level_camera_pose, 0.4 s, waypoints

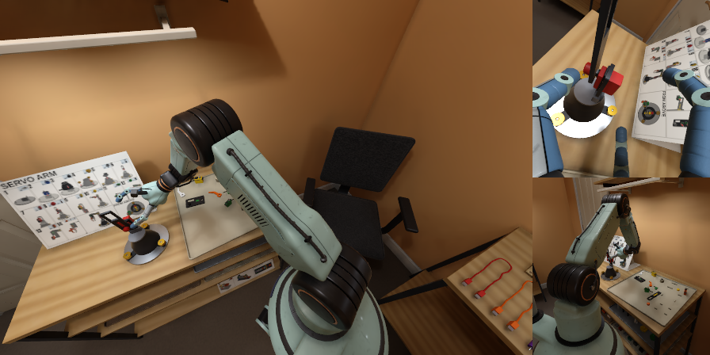R -488 577 351, -78 51 -37, -41 3 91, 112, tips 0 -64 147, 55 32 147, -55 32 146. Base. Head -48 48. Camera 1553, 0 74 67, 100 0 0
R378644338422551463459503591112t500500500i500500500m500500500 B500500500 E500500

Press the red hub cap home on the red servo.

R377645337422550463459502591112
